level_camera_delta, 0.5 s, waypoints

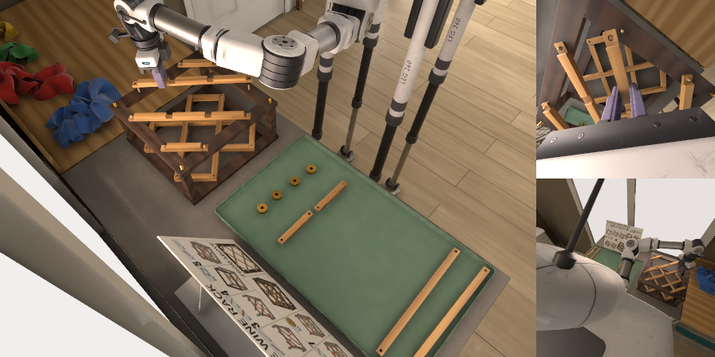R -316 724 792, 2 100 0, 0 0 100, 15. Base. Camera 934, -3 84 54, 100 4 0

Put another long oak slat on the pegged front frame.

R494512506500501501485 B500500500
